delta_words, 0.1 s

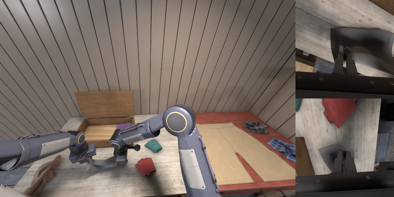R -138 647 286, 0 100 0, 7 0 -100, 6. L -339 627 271, 0 100 1, 92 0 40, 7. Base. Camera 795, 0 56 83, 100 0 0

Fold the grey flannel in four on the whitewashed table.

R right 6 down 12 near 18 tipaway 0 open 1 L right 6 down 12 near 18 tipaway 0 close 2 B500500500
